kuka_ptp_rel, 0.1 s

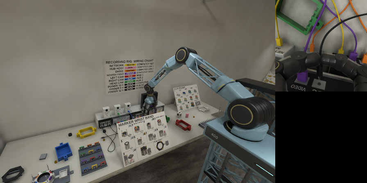R joints 94 63 13 79 -34 43 -66, 54 -784 916, -19 -1 -98, 98 6 -19, 0, tips 0 -12 158, 30 95 176, 0 7 161, -30 95 176. Torso joints 692. Base. Camera 785 222 1636, -44 -81 -39, -89 46 5

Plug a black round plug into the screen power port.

PTP_REL {A1 -0.01, A2 0.18, A3 0.04, A4 -0.39, A5 0.05, A6 0.20, A7 -0.12}
